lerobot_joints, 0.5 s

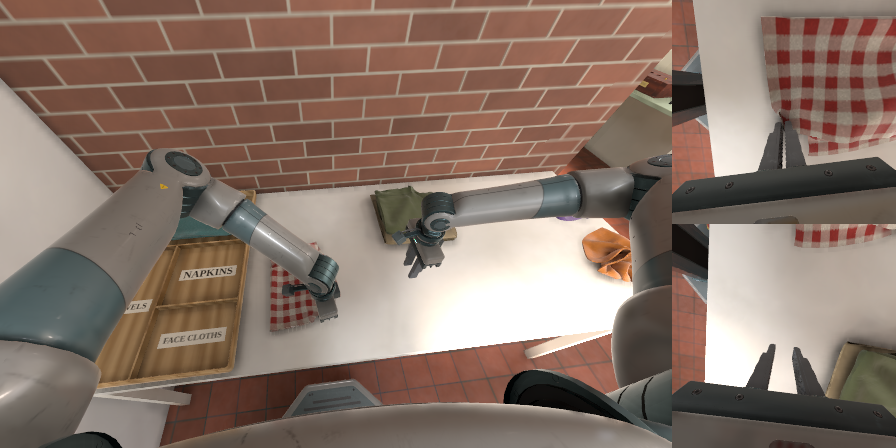R joints 81 53 -113 121 68 -68 -18, 466 -278 913, 0 0 -100, 100 4 0, 32. L joints 81 4 -132 109 63 -55 -141, 398 -4 814, 1 0 -100, 98 18 1, 6. Torso joints 854. Base. Head -7 51. Camera 131 -11 1574, 63 -7 -78, -11 -99 0
{"right_j1.pos": 81.1, "right_j2.pos": 53.0, "right_j3.pos": -113.1, "right_j4.pos": 121.4, "right_j5.pos": 67.9, "right_j6.pos": -67.5, "right_j7.pos": -18.3, "right_grip.pos": 25, "left_j1.pos": 81.2, "left_j2.pos": 3.9, "left_j3.pos": -132.3, "left_j4.pos": 109.5, "left_j5.pos": 62.5, "left_j6.pos": -54.7, "left_j7.pos": -141.3, "left_grip.pos": 5, "t1.pos": 854.1, "forward.pos": 0.0, "left.pos": 0.0, "turn_left.pos": 0.0, "pan.pos": -6.5, "tilt.pos": 50.6}

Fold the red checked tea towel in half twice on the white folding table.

{"right_j1.pos": 81.1, "right_j2.pos": 52.9, "right_j3.pos": -113.1, "right_j4.pos": 121.3, "right_j5.pos": 68.1, "right_j6.pos": -67.5, "right_j7.pos": -18.4, "right_grip.pos": 25, "left_j1.pos": 80.7, "left_j2.pos": 4.3, "left_j3.pos": -132.4, "left_j4.pos": 108.5, "left_j5.pos": 63.0, "left_j6.pos": -53.8, "left_j7.pos": -142.2, "left_grip.pos": 1, "t1.pos": 853.6, "forward.pos": 0.0, "left.pos": 0.0, "turn_left.pos": 0.0, "pan.pos": -6.5, "tilt.pos": 50.6}
